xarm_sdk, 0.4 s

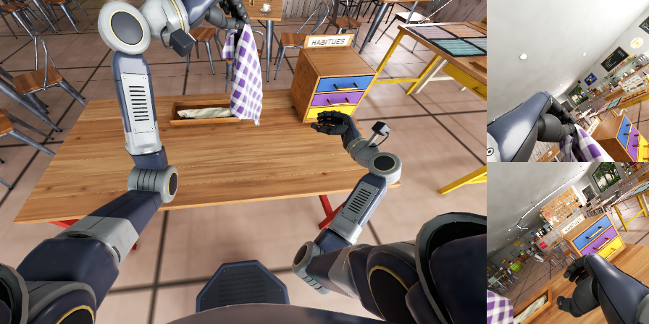R 539 -302 251, 63 73 -25, 77 -64 7, 36, tips 15 21 125, 21 72 125, 4 73 125, -13 73 122, -27 75 109. L 584 -52 522, 47 -67 -58, -33 47 -82, 0, tips 14 -40 125, 22 -51 126, 2 -50 126, -13 -47 121, -28 -49 109. Base. Head -6 54. Camera 106 -8 662, 58 -6 -81, -10 -100 0
right.set_servo_cartesian([539.4, -302.0, 251.4, 164.0, -74.8, 65.9])
right.set_gripper_position(319)
right.move_thumb(14.7, 21.3, 124.7)
right.move_index(21.1, 72.1, 125.4)
right.move_middle(4.4, 72.6, 125.4)
right.move_ring(-12.6, 73.1, 121.9)
right.move_little(-27.1, 75.2, 108.9)
left.set_servo_cartesian([584.2, -51.7, 521.7, -125.1, 0.2, -145.2])
left.set_gripper_position(0)
left.move_thumb(14.2, -40.2, 125.1)
left.move_index(21.6, -50.8, 125.8)
left.move_middle(2.1, -50.2, 126.3)
left.move_ring(-12.6, -46.9, 121.2)
left.move_little(-28.0, -49.0, 109.3)
base.move(0.0, 0.0, 0.0)
head.move(-5.6, 54.4)

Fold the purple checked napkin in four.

right.set_servo_cartesian([539.2, -292.1, 249.4, 166.9, -77.6, 53.2])
right.set_gripper_position(317)
right.move_thumb(14.6, 21.4, 124.6)
right.move_index(21.2, 72.0, 125.4)
right.move_middle(4.4, 71.5, 125.4)
right.move_ring(-12.6, 72.1, 121.9)
right.move_little(-27.1, 74.6, 108.9)
left.set_servo_cartesian([602.8, -89.4, 521.4, -124.9, 0.3, -145.0])
left.move_thumb(18.6, -74.2, 108.5)
left.move_index(18.9, -31.6, 117.0)
left.move_middle(4.9, -40.0, 120.7)
left.move_ring(-12.6, -47.3, 121.1)
left.move_little(-27.8, -49.8, 109.3)
